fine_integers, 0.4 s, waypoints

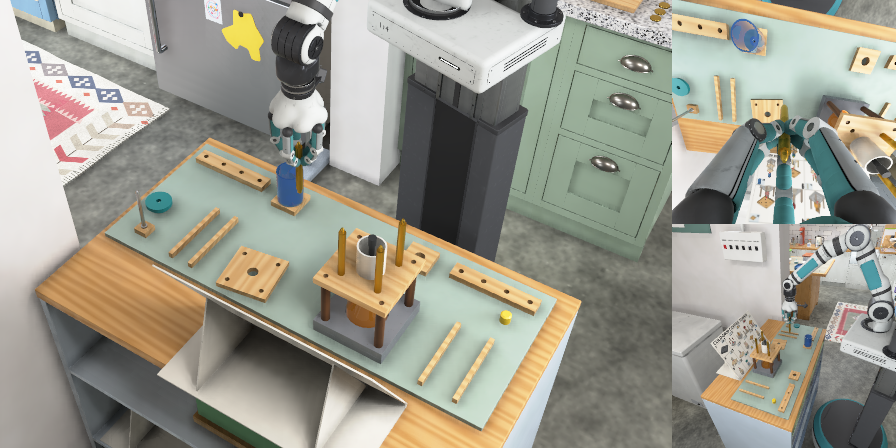R 547 98 276, 0 -1 -100, 51 86 0, 9, tips 0 -11 148, 11 -3 146, 8 11 148, -8 11 147, -12 -3 148. Base. Camera 1360 1018 1333, -50 -50 -71, -72 69 2
54727,9789,27589,8390,30265,-82,901,0,-1070,14766,1097,-334,14648,764,1057,14766,-818,1108,14701,-1178,-331,14778,0,0,0

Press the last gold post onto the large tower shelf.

55245,23207,27665,8390,30279,-3,0,0,-62,14235,2,63,13957,-311,-231,13787,3,-156,13818,222,267,13878,8,-5,0
